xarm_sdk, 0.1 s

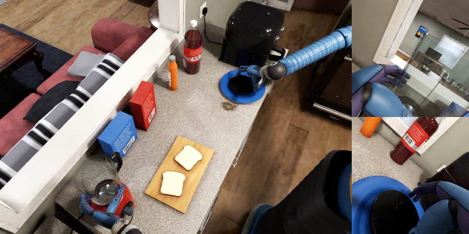R 630 -452 58, 15 -7 -99, 90 -41 17, 116, tips 15 -26 139, 24 110 142, 6 111 143, -9 32 70. L 856 465 232, 61 -74 -29, -77 -63 0, 116, tips 14 23 140, 23 -116 139, 6 -115 141, -11 -110 138. Camera 447 624 1187, 30 -49 -82, -86 -50 -2
right.set_servo_cartesian([630.4, -451.6, 58.3, 170.5, -0.1, 65.7])
right.set_gripper_position(850)
right.move_thumb(14.6, -25.9, 139.0)
right.move_index(24.0, 110.4, 142.1)
right.move_middle(5.9, 110.8, 142.5)
right.move_ring(-9.1, 31.9, 69.9)
left.set_servo_cartesian([856.0, 465.0, 231.6, 179.2, -73.4, -49.8])
left.set_gripper_position(850)
left.move_thumb(14.2, 23.4, 140.1)
left.move_index(22.7, -116.0, 139.2)
left.move_middle(5.5, -114.7, 140.7)
left.move_ring(-11.0, -110.3, 137.8)

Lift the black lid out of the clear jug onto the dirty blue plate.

right.set_servo_cartesian([624.7, -450.0, 86.5, 170.5, -0.1, 65.6])
right.move_thumb(14.7, -26.6, 138.8)
right.move_index(23.9, 110.7, 142.0)
right.move_middle(5.8, 111.2, 142.5)
right.move_ring(-9.1, 32.0, 69.2)
left.set_servo_cartesian([849.8, 472.9, 232.3, 178.9, -73.4, -49.5])
left.move_thumb(15.2, 24.3, 140.1)
left.move_index(22.7, -118.9, 137.3)
left.move_middle(5.5, -117.1, 138.8)
left.move_ring(-11.0, -113.2, 136.9)
